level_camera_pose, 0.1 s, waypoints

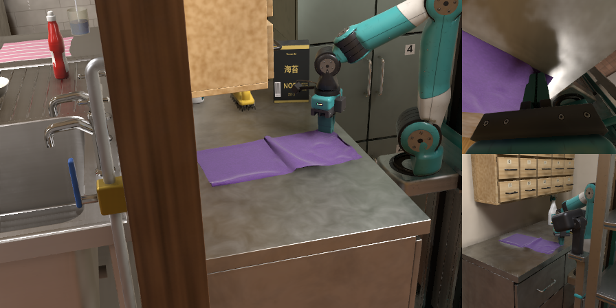R 229 674 1453, 0 100 0, 52 0 85, 1. Camera 690, -2 46 89, 100 5 0
R557668613500600500552500585001

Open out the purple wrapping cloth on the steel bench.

R557665611500600500553500585003
